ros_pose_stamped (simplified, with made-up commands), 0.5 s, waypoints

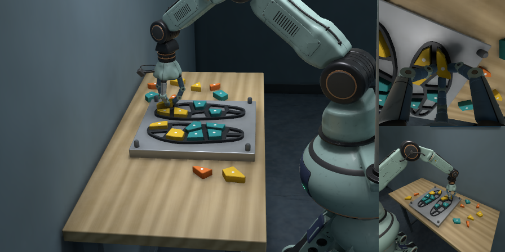R 512 -275 67, 1 0 -100, -19 -98 0, 21, tips 0 -18 145, 18 10 145, -15 9 145. Base. Camera 235 1233 784, 12 -87 -47, -99 -12 -4
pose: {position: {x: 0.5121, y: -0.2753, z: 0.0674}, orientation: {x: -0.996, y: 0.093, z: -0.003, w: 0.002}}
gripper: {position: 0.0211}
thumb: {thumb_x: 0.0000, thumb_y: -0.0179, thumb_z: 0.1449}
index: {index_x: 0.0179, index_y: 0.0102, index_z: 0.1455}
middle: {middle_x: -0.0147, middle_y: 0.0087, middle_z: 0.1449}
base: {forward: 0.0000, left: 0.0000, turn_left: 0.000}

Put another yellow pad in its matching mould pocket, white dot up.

pose: {position: {x: 0.5119, y: -0.2757, z: 0.0594}, orientation: {x: -0.995, y: 0.102, z: -0.012, w: 0.001}}
gripper: {position: 0.0262}
thumb: {thumb_x: 0.0000, thumb_y: -0.0217, thumb_z: 0.1451}
index: {index_x: 0.0208, index_y: 0.0121, index_z: 0.1458}
middle: {middle_x: -0.0178, middle_y: 0.0101, middle_z: 0.1451}
base: {forward: -0.0001, left: 0.0000, turn_left: 0.000}
